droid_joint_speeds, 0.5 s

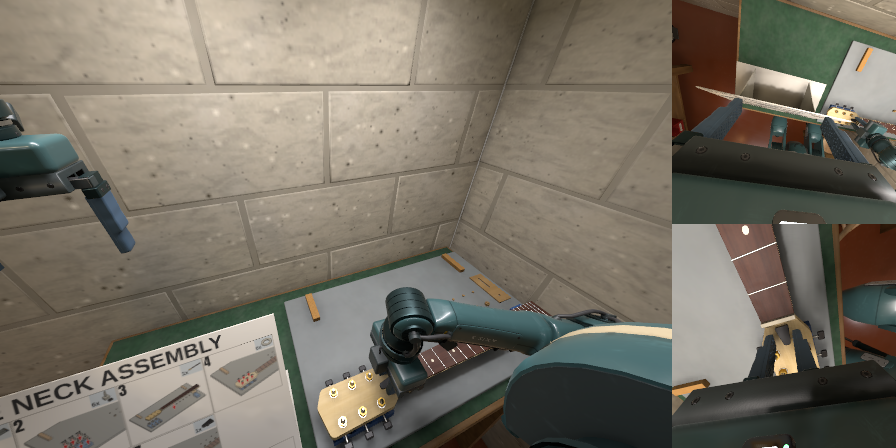R joints 23 56 -47 139 -125 99 -20, 274 -211 72, 1 2 -100, -100 9 -1, 25. L joints 122 42 -92 99 117 -106 60, 414 184 413, 0 0 -100, 0 -100 0, 110. Torso joints 409. Base. Head -22 32. Camera 112 -33 576, 79 -32 -53, -37 -93 0

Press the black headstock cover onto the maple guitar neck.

[0.20, 0.15, 0.24, -0.03, 0.41, 0.11, -0.12, 0.46, 0.00, 0.00, 0.00, 0.00, 0.00, 0.00, 0.00, 0.00, 0.000, 0.000, 0.000, 0.000, 0.00, 0.00]
